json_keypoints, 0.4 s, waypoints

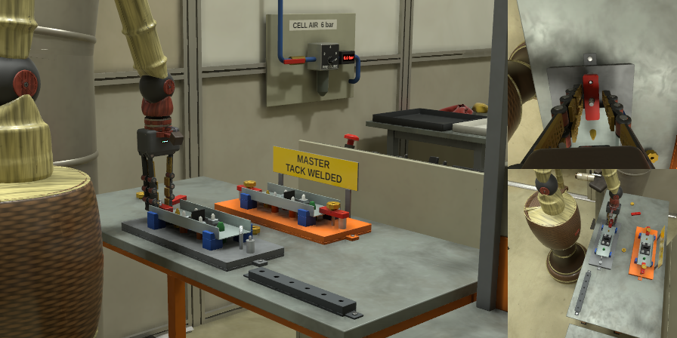R 405 171 60, 0 0 -100, 97 23 0, 33. Base. Camera -264 -1592 530, 45 87 -20, 89 -46 0
{"arm": {"points": [405.1, 171.0, 179.8, 379.7, 164.9, 59.7, 431.3, 176.9, 59.9]}, "base": [0.0, 0.0, 0.000]}

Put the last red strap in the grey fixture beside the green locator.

{"arm": {"points": [404.1, 171.7, 211.6, 377.9, 165.4, 91.4, 432.0, 177.9, 91.7]}}
